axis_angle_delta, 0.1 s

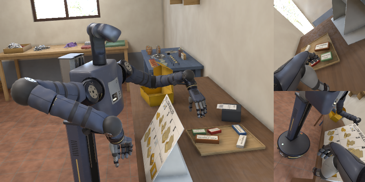R 272 -359 915, 0 0 -100, -17 99 -1, 42, tips 15 18 124, 21 75 126, 4 75 125, -12 75 121, -28 78 109. L 492 268 878, 0 0 -100, -61 79 0, 87, tips 15 5 124, 21 -98 125, 4 -98 125, -12 -98 122, -27 -95 107. Base. Camera 691 -1257 1517, -32 90 -31, 95 32 -6

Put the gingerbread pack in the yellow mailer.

right position: 0.0 0.0 0.0; rotation: 0.94 0.33 -0.13 0.1; gripper: 4.2; thumb: 0.0 0.0 0.1; little: 0.0 0.0 0.0
left position: 2.4 -3.7 -0.5; rotation: 0.04 -0.04 -1.00 8.9; gripper: 8.8; thumb: 0.0 0.1 0.0; index: 0.0 0.0 0.0; middle: 0.0 0.0 0.0; ring: 0.0 0.0 0.0; little: -0.1 -0.3 -0.2
base: 0.0 0.0 0.0
